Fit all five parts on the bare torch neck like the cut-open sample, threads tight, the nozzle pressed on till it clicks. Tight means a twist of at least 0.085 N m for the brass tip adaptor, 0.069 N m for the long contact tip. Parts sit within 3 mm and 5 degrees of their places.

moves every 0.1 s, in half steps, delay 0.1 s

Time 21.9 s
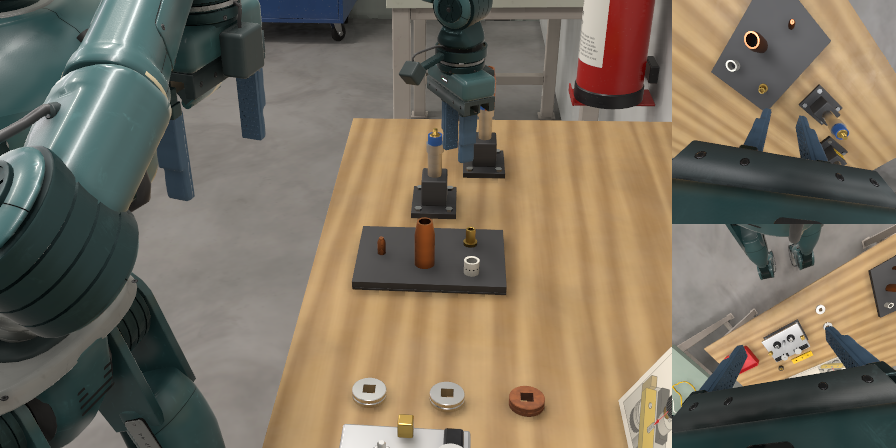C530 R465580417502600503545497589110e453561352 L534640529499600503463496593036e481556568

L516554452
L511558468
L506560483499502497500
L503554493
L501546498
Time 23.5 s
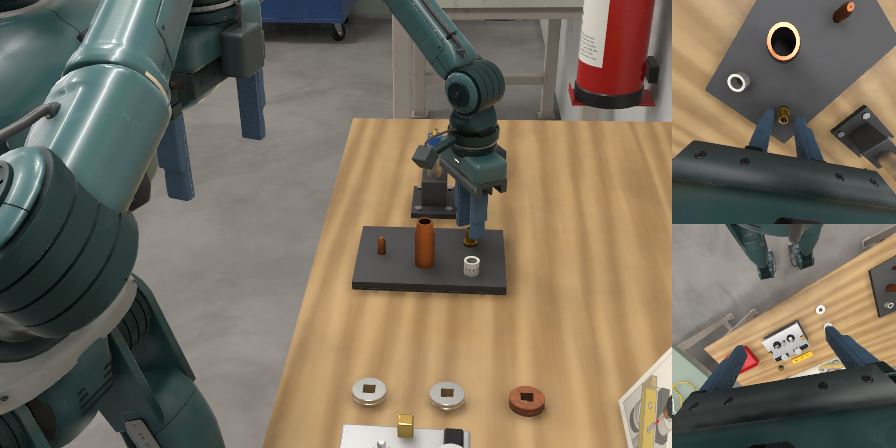C530 R465580417502600503545497589110e453561352 L537664521500600503463497593026e496563560

L500516500
L501512498
L500510500
hold
hold
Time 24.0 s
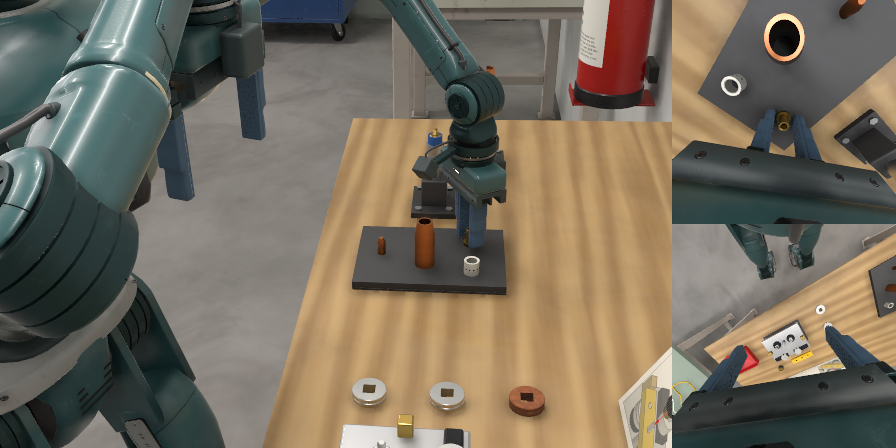C530 R465580417502600503545497589110e453561352 L537667521500600503463497593026e497564559

hold
L503500499500500500494
L504500500
L503500499500500500492
hold
L500500500500500500494
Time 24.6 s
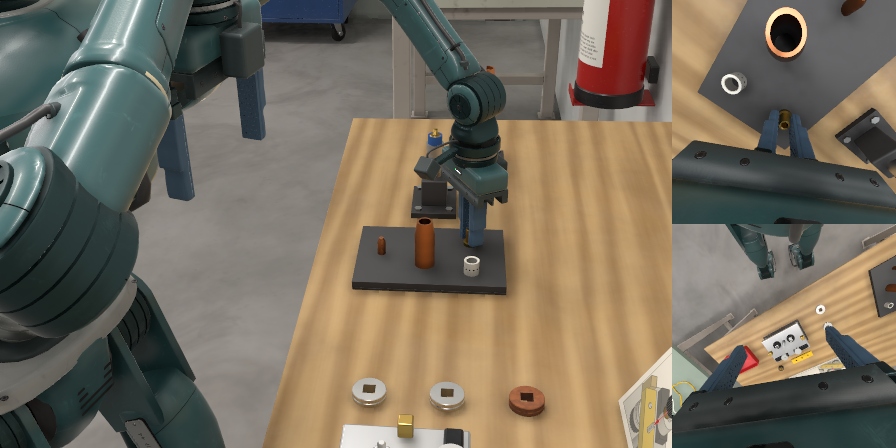C530 R465580417502600503545497589110e453561352 L537667521500600503463497593014e498564558

hold
hold
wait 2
L500492500
L500484500
L500472500
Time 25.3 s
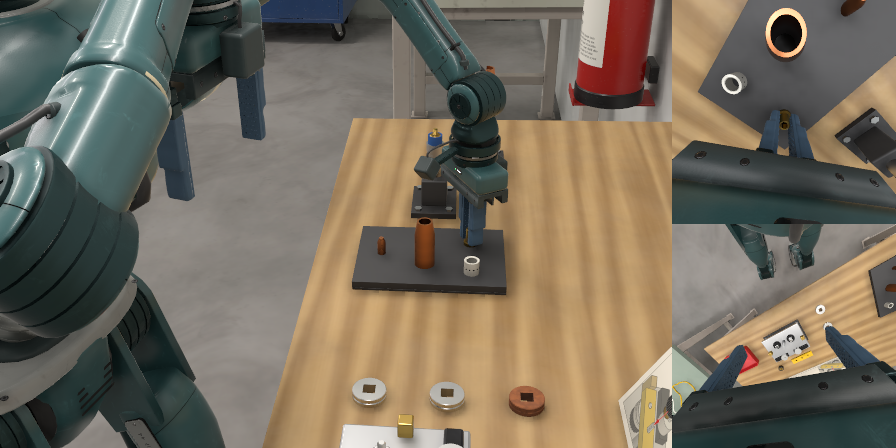C530 R465580417502600503545497589110e453561352 L537666521500600503463497593013e497563559

L500462500
L499450502
L498440508
L497434521
L494432531e452498535
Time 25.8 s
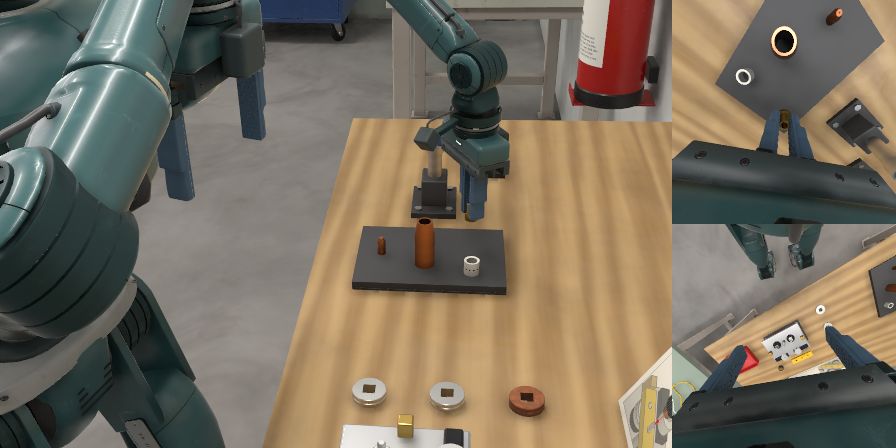C530 R465580417502600503545497589110e453561352 L537653522500600503463497593013e488562566

L488436539e452478526
L483442545e455460516
L482446553e451448510
L480450561e449442505
L480460566
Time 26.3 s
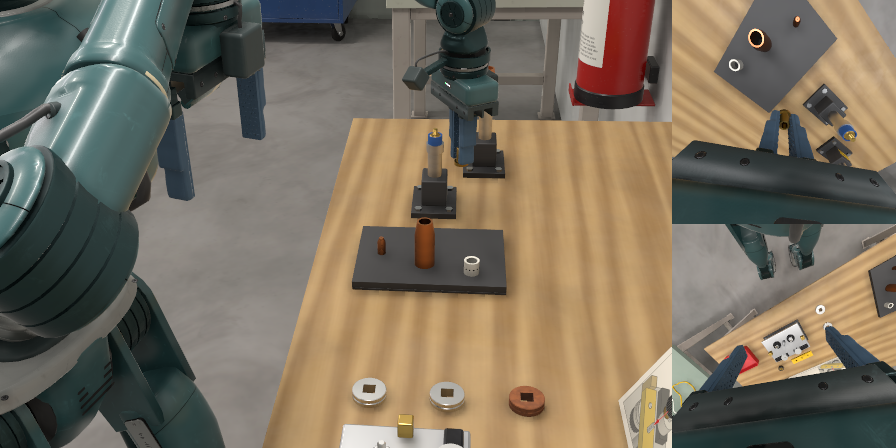C530 R465580417502600503545497589110e453561352 L533637534500600503463498593013e475552570

L484472567
L486486567
L488498563
L490506555
L491508547
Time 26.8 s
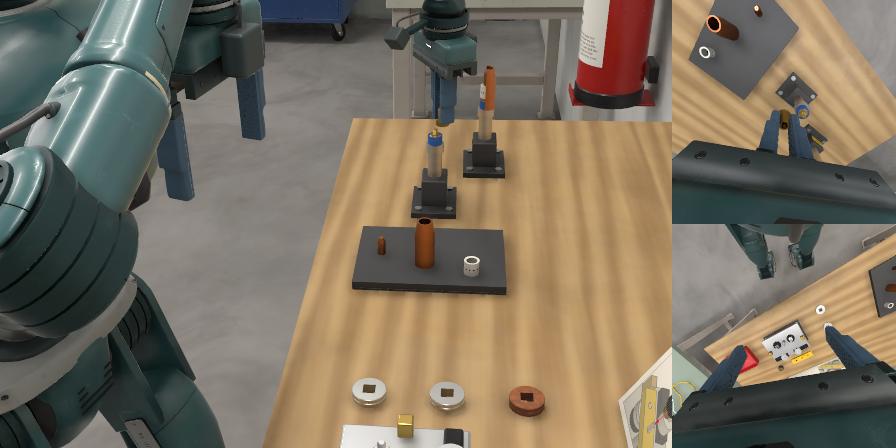C530 R465580417502600503545497589110e453561352 L529632552500600503463497593013e465546571

L494510532
L498512514
L501512503
L500510500
hold
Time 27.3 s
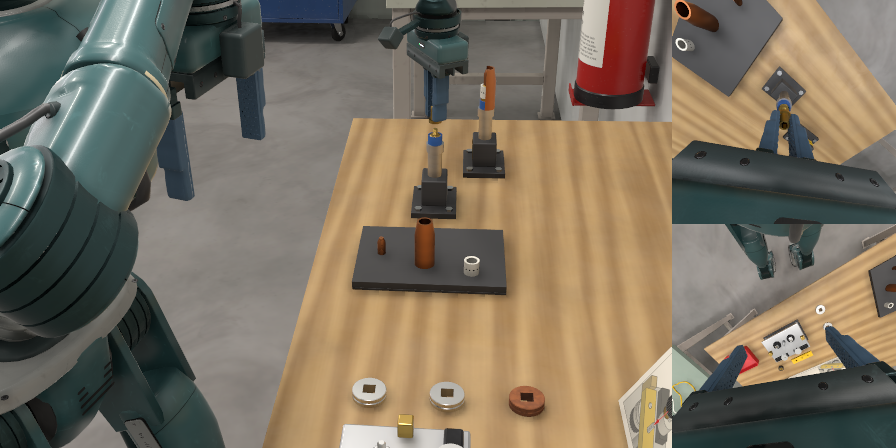C530 R465580417502600503545497589110e453561352 L528635557500600503463497593013e465546572

L498502499
L500502500
hold
hold
hold
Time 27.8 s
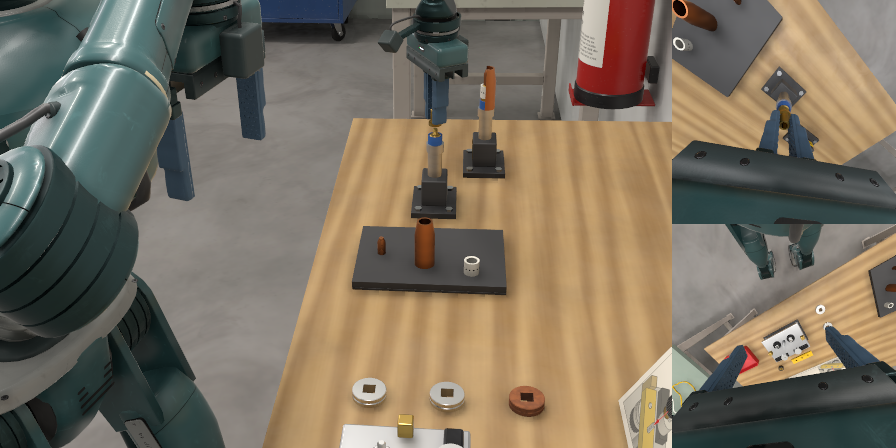C530 R465580417502600503545497589110e453561352 L528635558500600503463497593013e465546572

L501500498
L501502498
L499504497
hold
L498502499
L500502500
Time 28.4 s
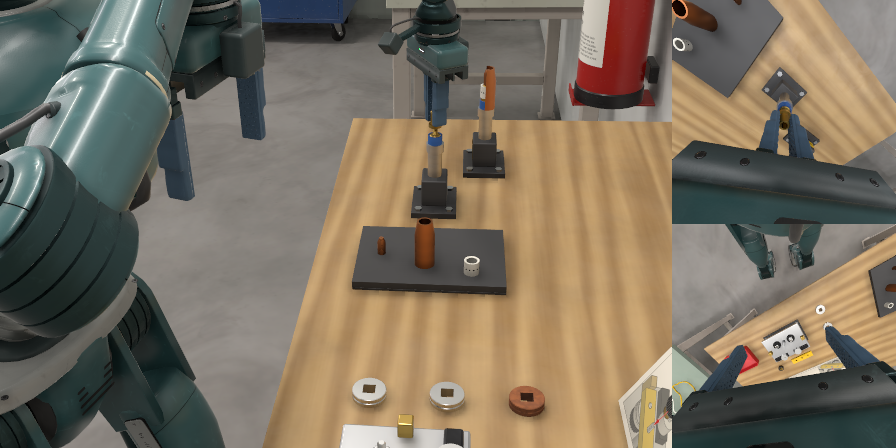C530 R465580417502600503545497589110e453561352 L528636557500600503463497593013e465547572

L500502500
L500504500
hold
L502502501
L502502501
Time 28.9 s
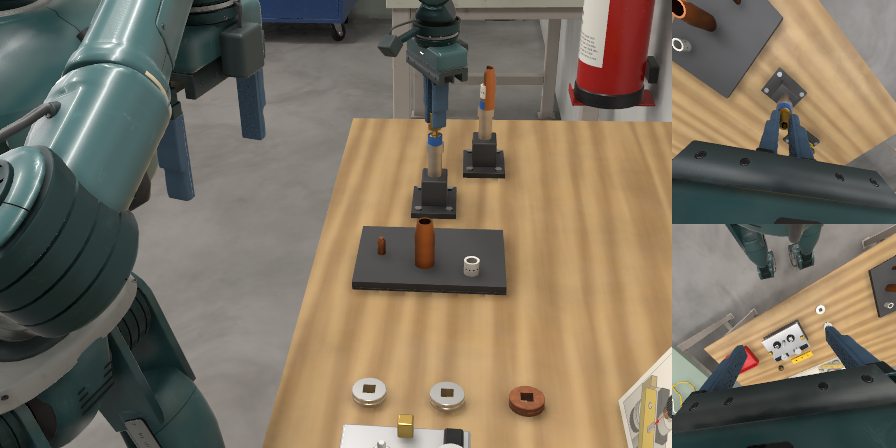C530 R465580417502600503545497589110e453561352 L528637557500600503463497593013e466547572

L500502500
L500502500
L500502500
hold
L500502500
L501504498
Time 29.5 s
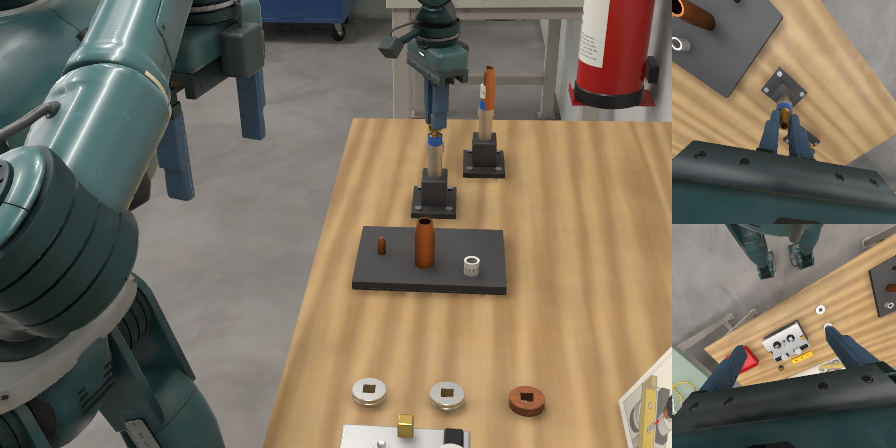C530 R465580417502600503545497589110e453561352 L528637557500600503463497593013e466547572

hold
L501502498
L501502498
L500504500
L500504500
hold
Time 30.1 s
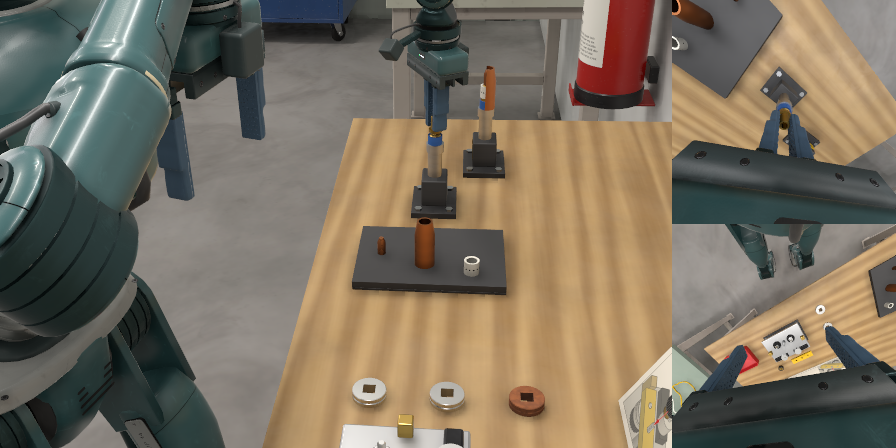C530 R465580417502600503545497589110e453561352 L528639557500600503463497593014e466548572

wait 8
L498502499
hold
hold
L499502497500500500504
hold
hold
hold
hold
hold
L498502499499506502500
L498502499499518502500
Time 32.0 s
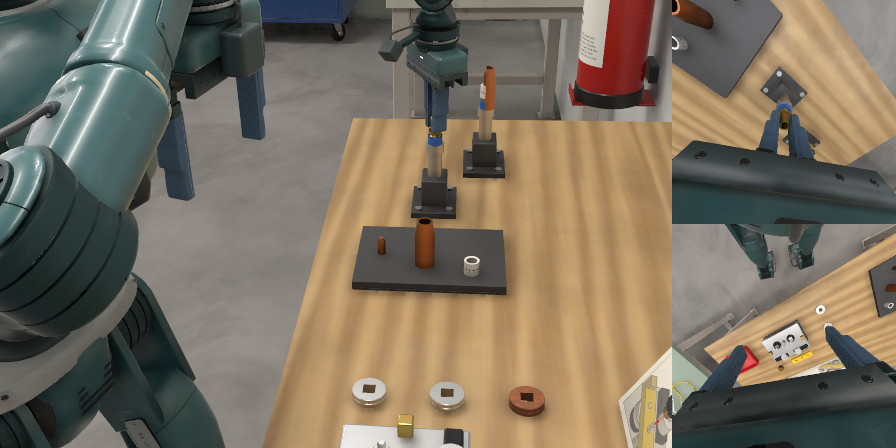C530 R465580417502600503545497589110e453561352 L528639557500600503465497593014e466548572

L498502499500528500500
L499502497500532500500
L499502497500532500500
L499502497500530500500
L498502499499530502500
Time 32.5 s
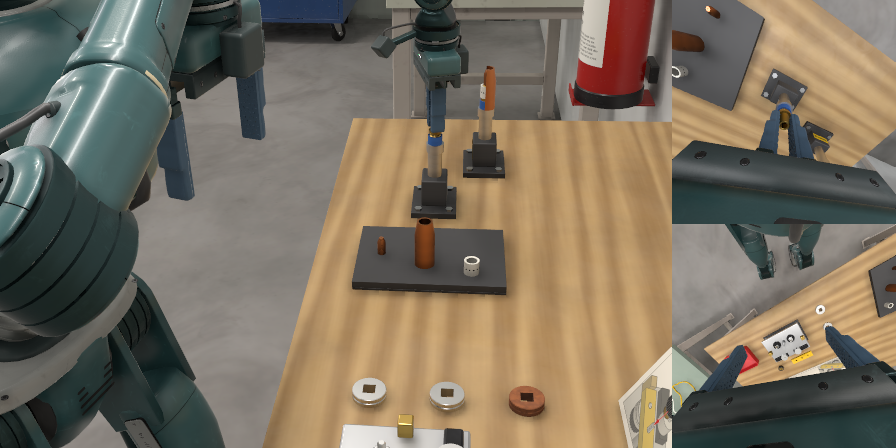C530 R465580417502600503545497589110e453561352 L528639558501600504492497600014e465549573

L499502497499532502500
L499502497500532500500
L499502497500530500500
L498502499500532500500
L498502499500532500500
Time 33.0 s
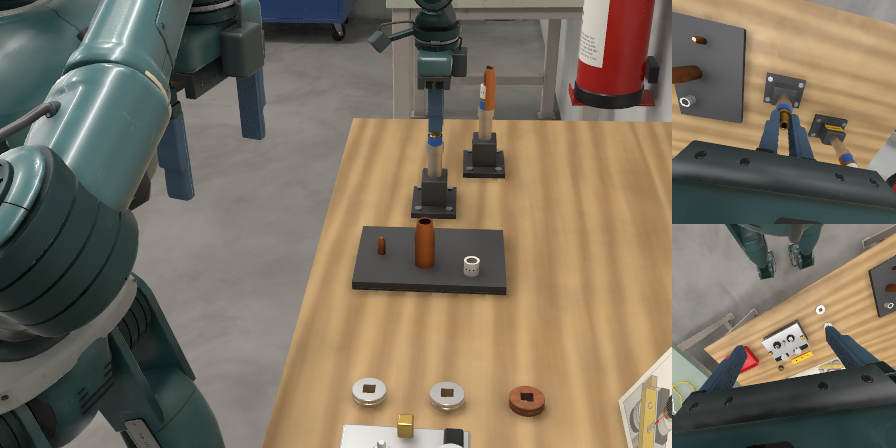C530 R465580417502600503545497589110e453561352 L529639558502600503521497598014e465551574

L498502499499530502500
L499502497499530502500
L499502497500530500500
L499502497500532500500
L499502497500532500500
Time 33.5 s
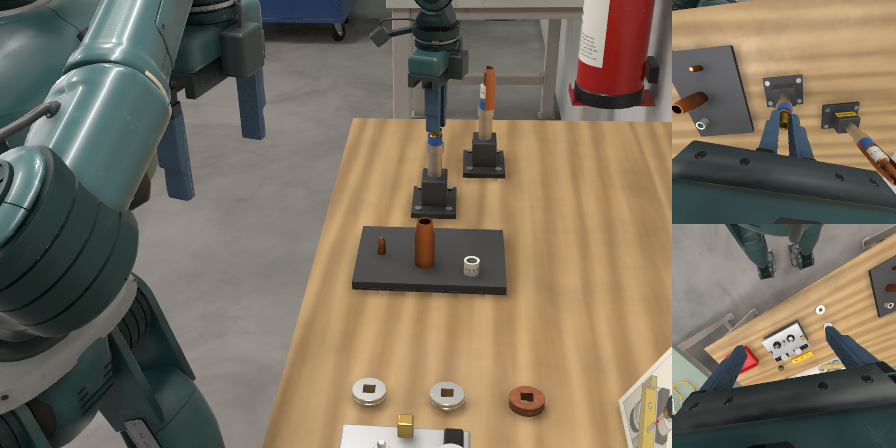C530 R465580417502600503545497589110e453561352 L529639559503600502548497588014e464552574

L499502497500530500500
L499502497500524500500
hold
hold
hold
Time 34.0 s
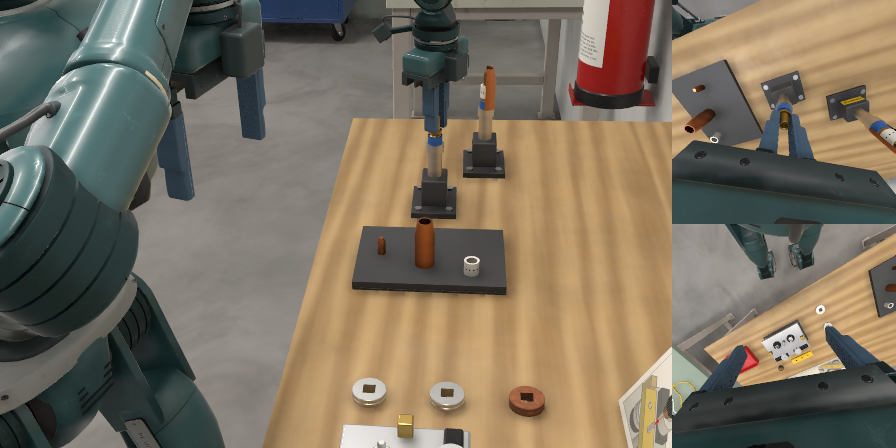C530 R465580417502600503545497589110e453561352 L530639559503600502562496579014e464552575

L499502497500520500500
L499502497500552500500
L499502497499572502500
L499502497500580500500
L499502497500580500500
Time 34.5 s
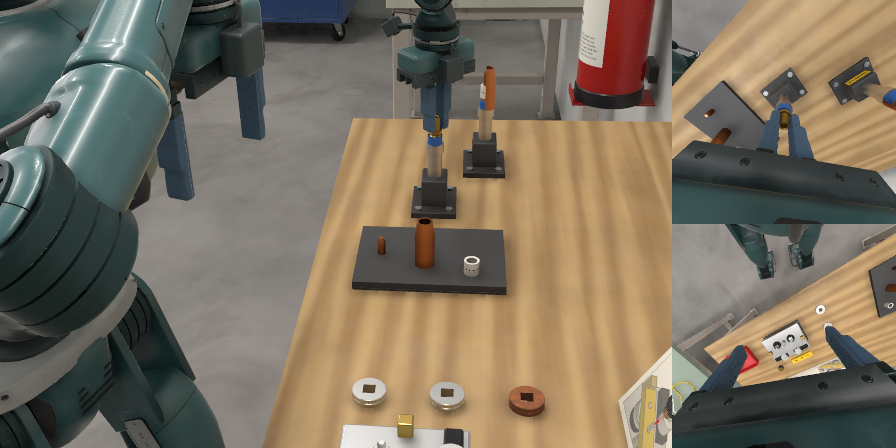C530 R465580417502600503545497589110e453561352 L531639558504600501591496542014e464554575

L499502497500582500500
L498502499500582500500
L498502499500580500500
L498502499502580501500
L499502497502580501500
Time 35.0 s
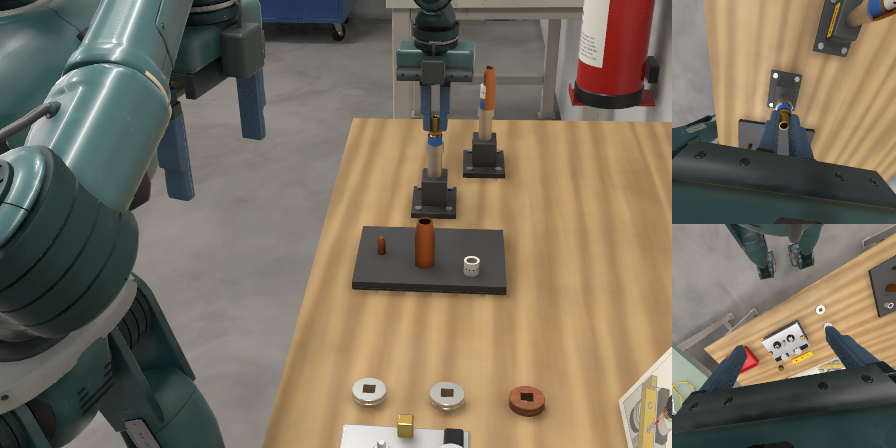C530 R465580417502600503545497589110e453561352 L532639557503600499595497468014e463556576

L499502497500580500500
L498502499500582500500
L500502500500582500500
L500502500500580500500
L500502500500580500500
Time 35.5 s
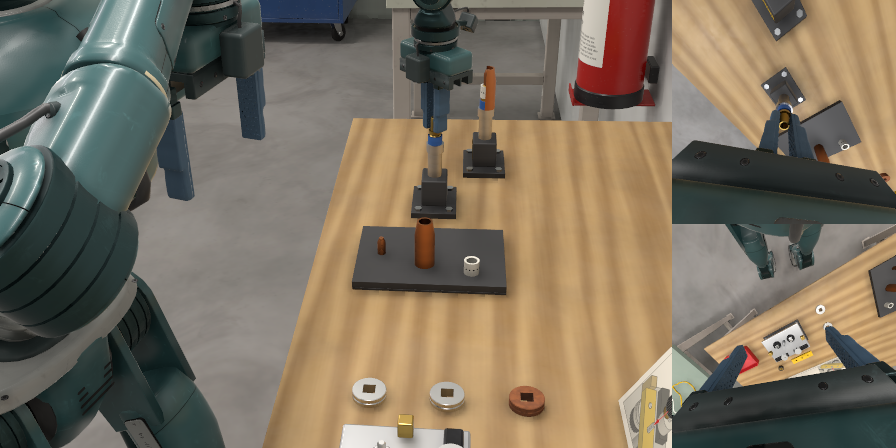C530 R465580417502600503545497589110e453561352 L532639555501600497547497412014e462558577

L499502497500562500500
L499502497500530500500
hold
hold
L500500500500500500514
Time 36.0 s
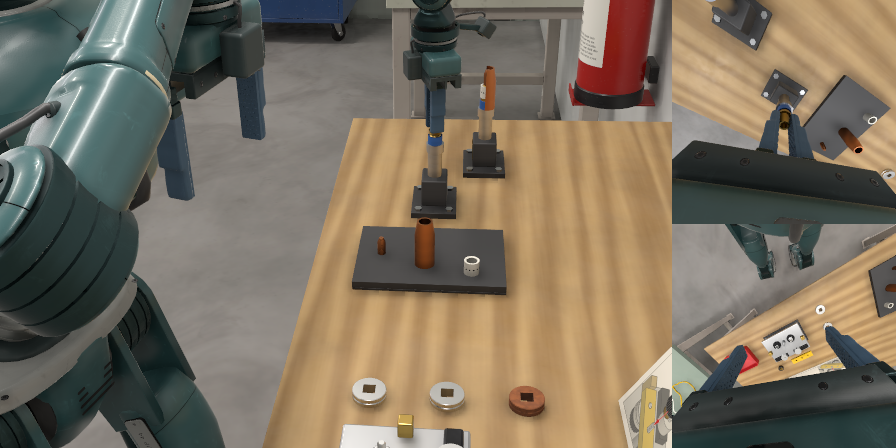C530 R465580417502600503545497589110e453561352 L531639555501600497520497402014e462558577

L500500500500500500509
hold
hold
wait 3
L500500500500472500500
L500500500500426500500
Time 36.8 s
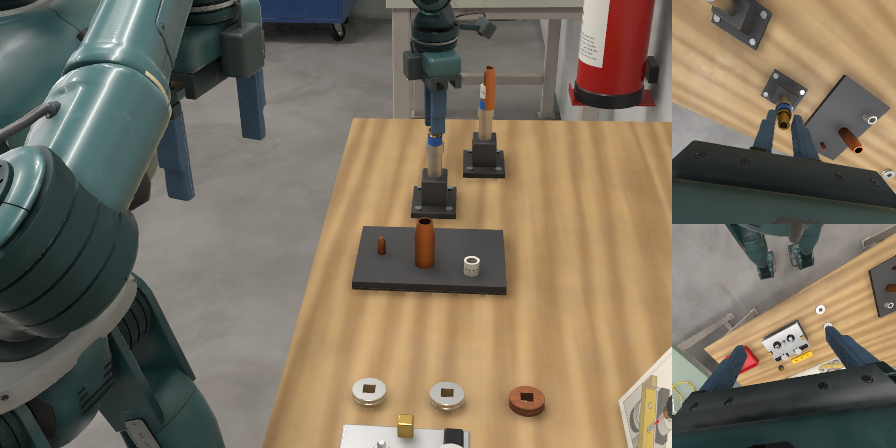C530 R465580417502600503545497589110e453561352 L532639555501600497522497403023e462558577

L502500501500392500500
L501500503500382500500
L499500502500380500500
L500500500500382500500
L501500498498382499500
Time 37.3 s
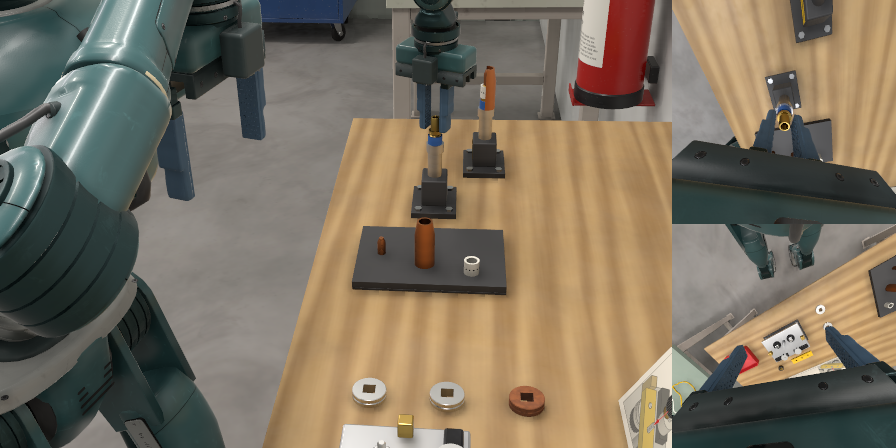C530 R465580417502600503545497589110e453561352 L532639557503600499595497468023e463556576

L500500500498382499500
L500500500500380500500
L500500500500380500500
L500500500500382500500
L500500500500380500500
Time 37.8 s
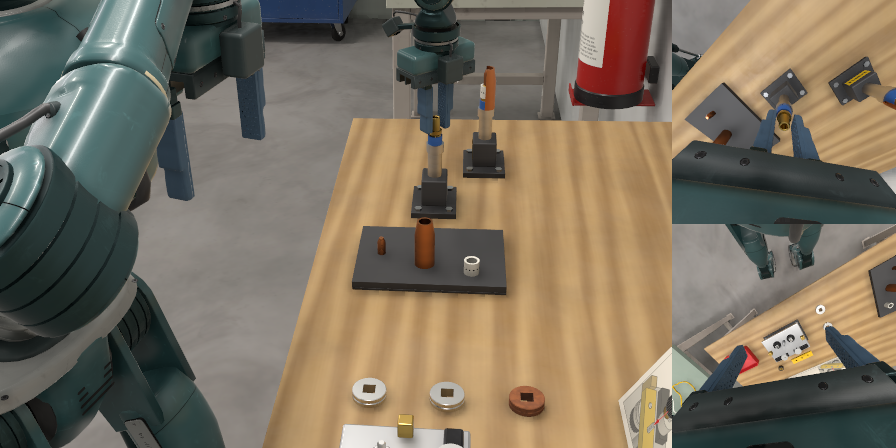C530 R465580417502600503545497589110e453561352 L530639559503600502570497571023e464554575

L500500500500380500500
L500500500498380499500
L500500500498410499500
L500500500500454500500
hold
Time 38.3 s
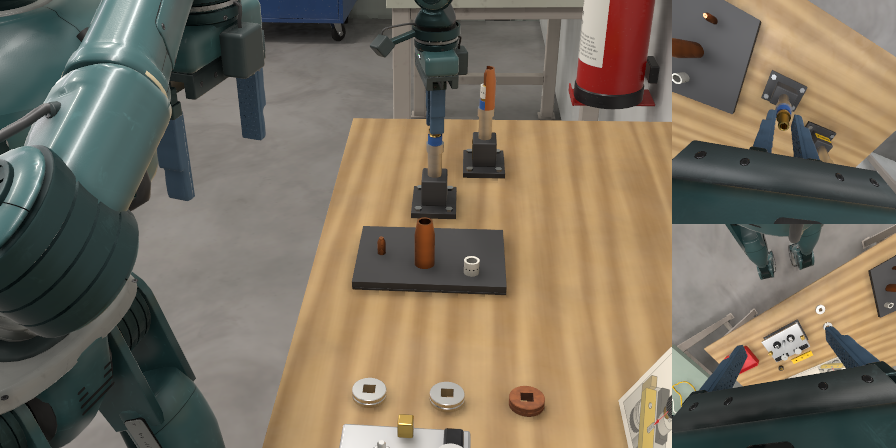C530 R465580417502600503545497589110e453561352 L528639558500600503481497598023e465551574

L500500500
hold
hold
L501500498500500500494
hold
L500500500500500500494
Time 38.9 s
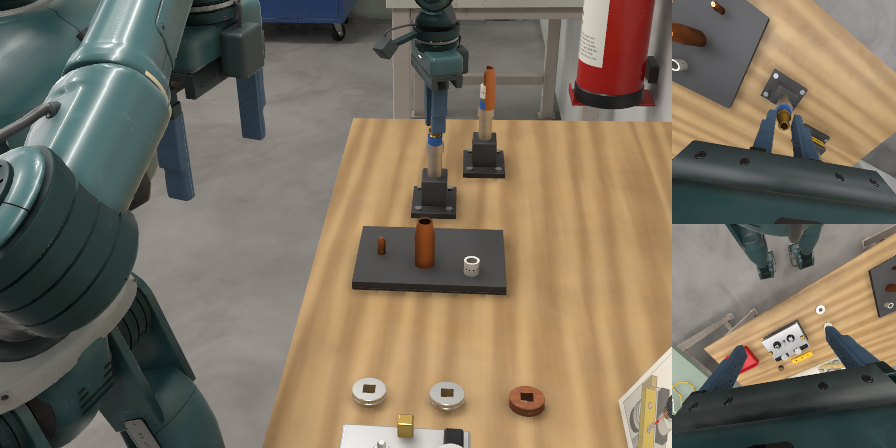C530 R465580417502600503545497589110e453561352 L528639558500600503479497598017e465551574

L500500500500502500494
L500500500500500500495
hold
L500500500500500500495
hold
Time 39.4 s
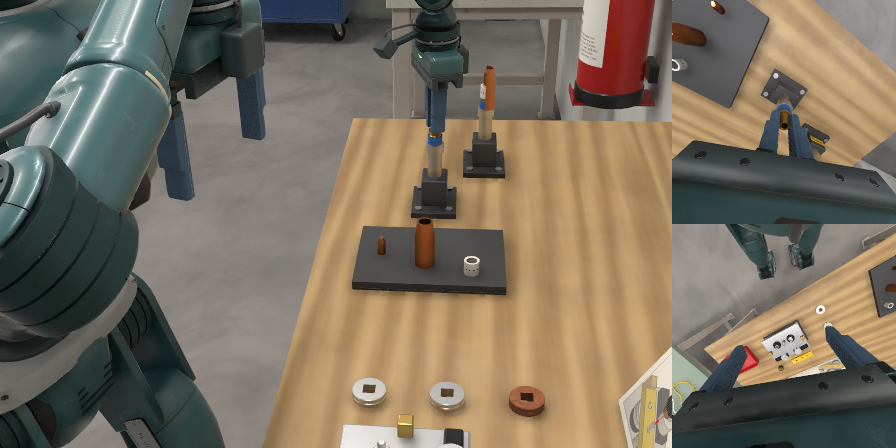C530 R465580417502600503545497589110e453561352 L528639558500600503480497598014e465551574

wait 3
L500500500500518500500
L500500500500550500500
L500500500500572500500
L500500500500578500500
L500500500500580500500
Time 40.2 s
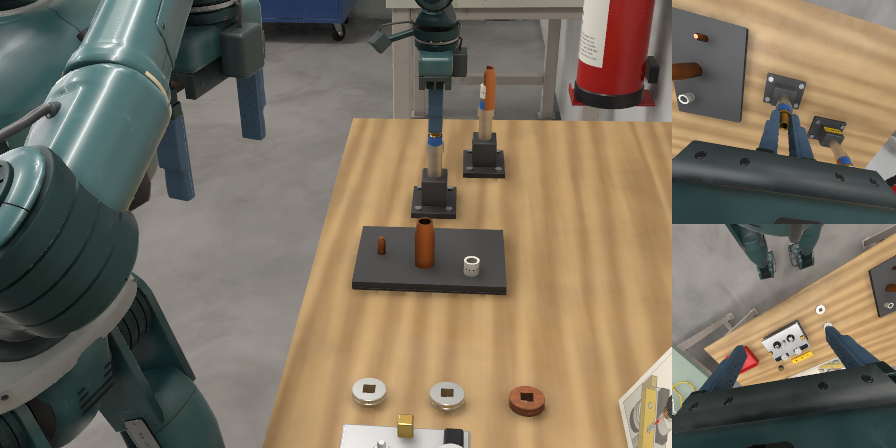C530 R465580417502600503545497589110e453561352 L529639558502600503526497596013e464553575

L500500500500580500500
L500500500502580501500
L500500500502578501500
L500500500500578500500
L500500500500578500500
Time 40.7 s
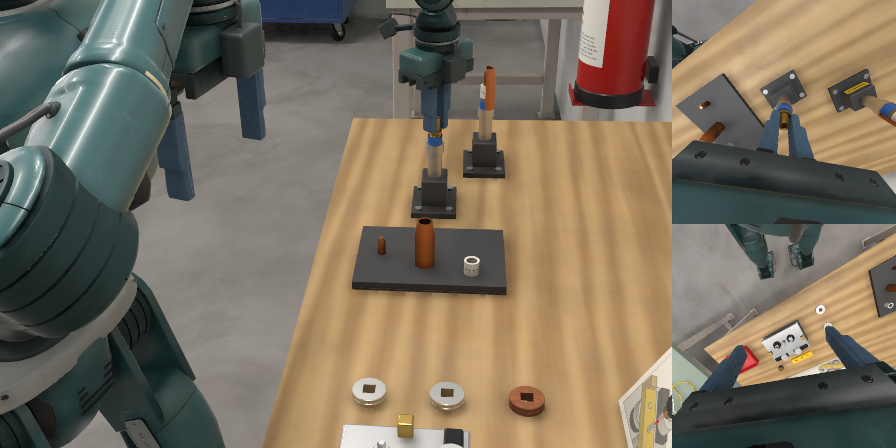C530 R465580417502600503545497589110e453561352 L530639559503600501585497553014e464555576

L500500500500580500500
L500500500500580500500
L500500500500578500500
L500500500500578500500
L500500500500580500500
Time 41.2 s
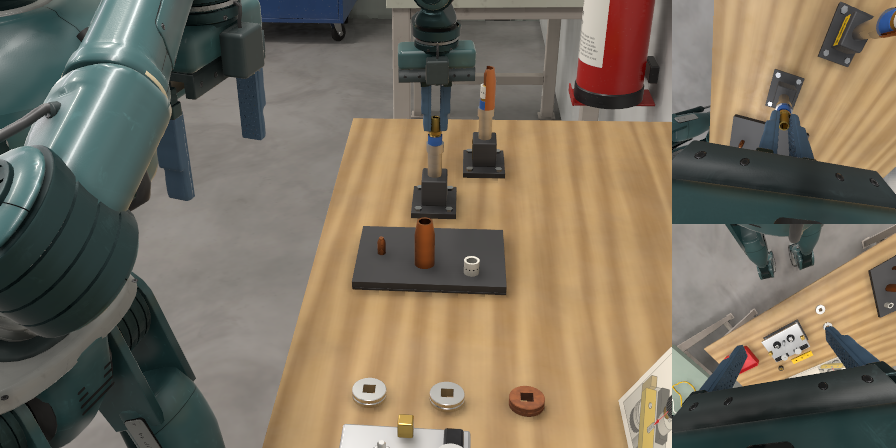C530 R465580417502600503545497589110e453561352 L532639557503600499598497481013e463557577

L500500500500580500500
L500500500502580501500
L500500500502578501500
L500500500500580500500
L500500500500580500500
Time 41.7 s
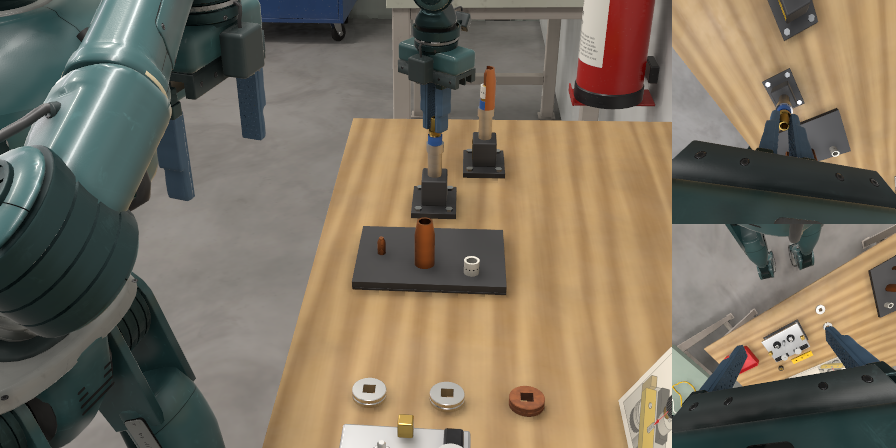C530 R465580417502600503545497589110e453561352 L532639556502600498559497419014e462558577

L500500500500578500500
L500500500500560500500
L500500500500530500500
hold
hold
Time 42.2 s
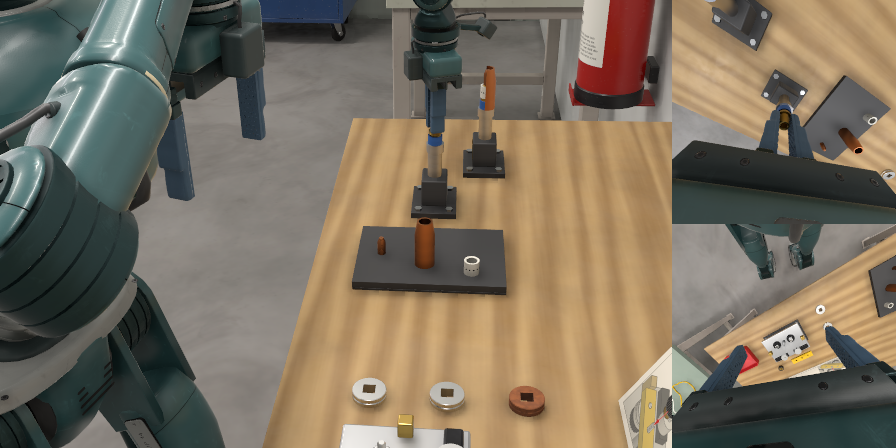C530 R465580417502600503545497589110e453561352 L532639555501600498520497402013e462559577

L500500500500500500514
L500500500500500500509
hold
hold
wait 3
L500500500500474500500
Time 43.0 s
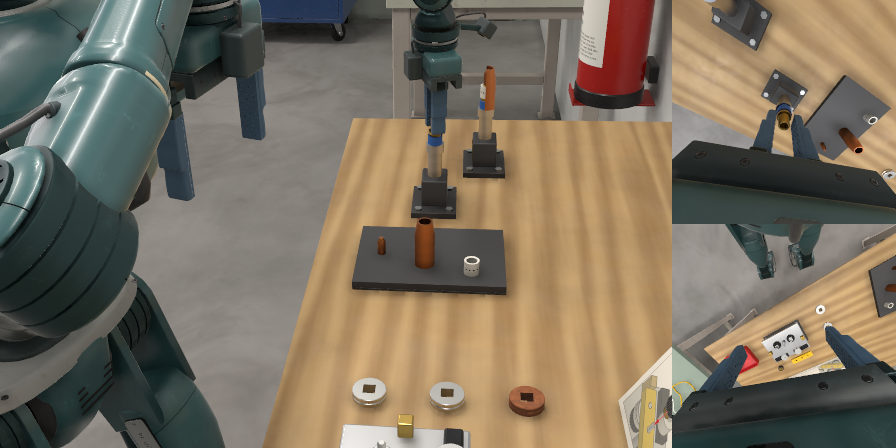C530 R465580417502600503545497589110e453561352 L532639555501600497520497402022e462559577

L500500500500426500500
L500500500500392500500
L500500500500382500500
L500500500500382500500
L500500500498380499500
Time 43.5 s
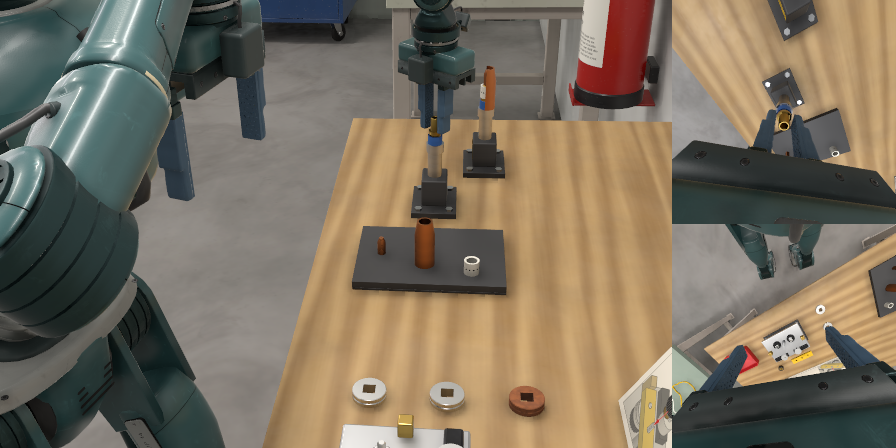C530 R465580417502600503545497589110e453561352 L532639557502600499585497447022e463558577

L499500502498382499500
L499500502500380500500
L500500500500380500500
L501500498500382500500
L501500498500382500500
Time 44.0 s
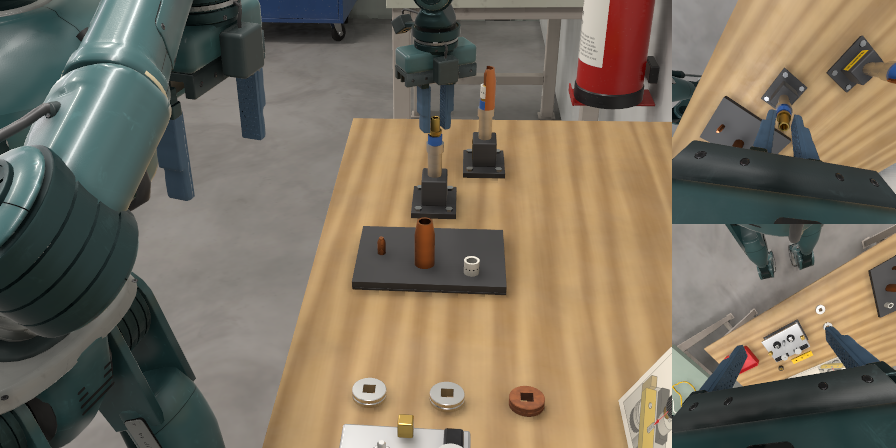C530 R465580417502600503545497589110e453561352 L530639559503600501584497553022e464555576

L500500500500382500500
L502498501498380499500
L500500500498380499500
L500500500500408500500
L500500500500456500500
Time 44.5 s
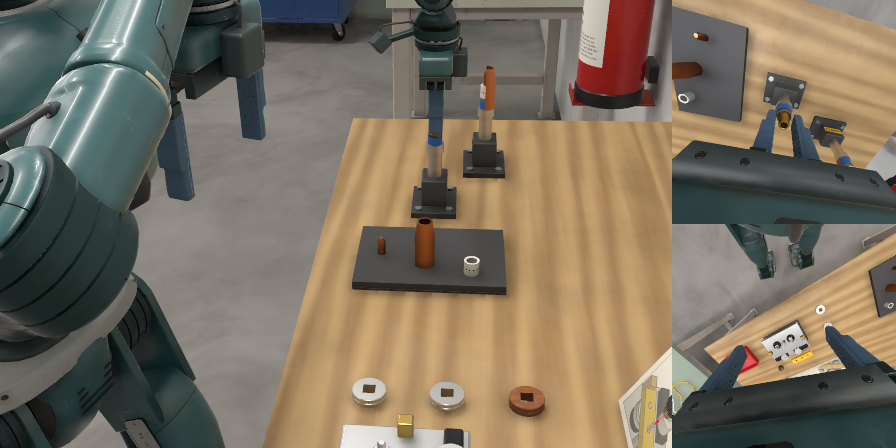C530 R465580417502600503545497589110e453561352 L528639558501600503491497600022e465552574

hold
hold
hold
hold
L500500500500500500494
hold
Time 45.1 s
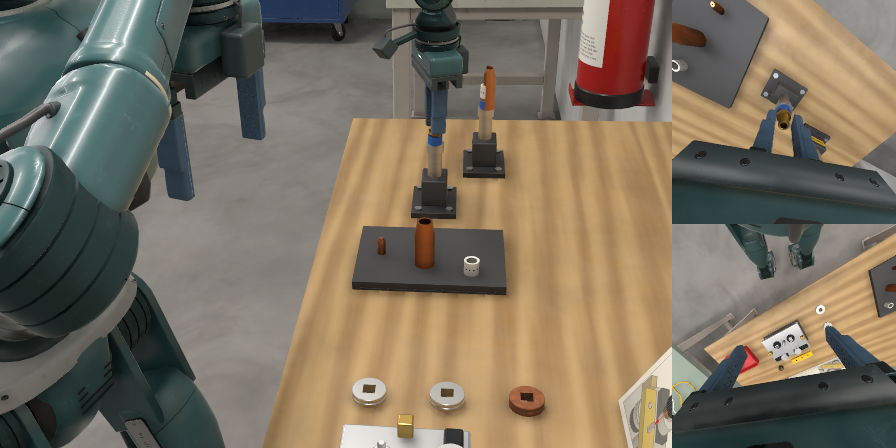C530 R465580417502600503545497589110e453561352 L528639558500600503480497598022e465552574

L500500500500500500494
L500500500500500500494
hold
L500500500500500500495
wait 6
L500500500500518500500
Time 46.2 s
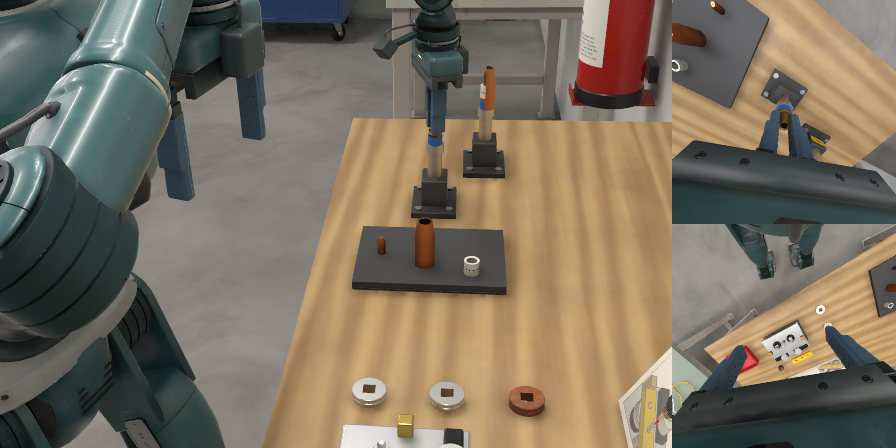C530 R465580417502600503545497589110e453561352 L528639558500600503480497598013e465552574

L500500500500550500500
L500500500500572500500
L500500500500578500500
L500500500500580500500
L500500500500580500500
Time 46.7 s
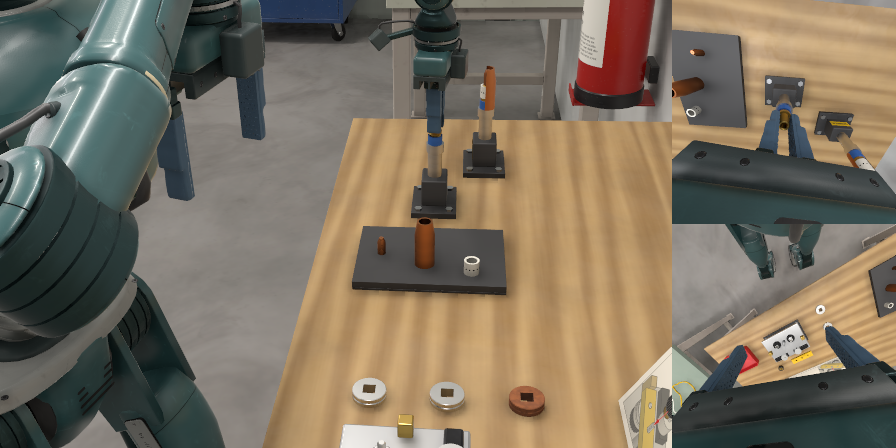C530 R465580417502600503545497589110e453561352 L529639559502600502541497591013e464554575

L500500500502578501500
L500500500502578501500
L500500500500580500500
L500500500500578500500
L500500500500578500500
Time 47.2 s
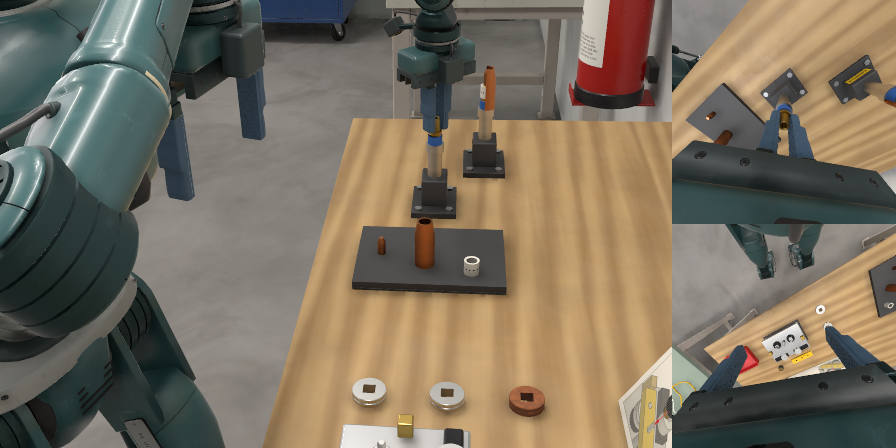C530 R465580417502600503545497589110e453561352 L531639558503600501589497546013e463556576

L500500500500580500500
L500500500500580500500
L500500500500578500500
L500500500500580500500
L500500500500580500500
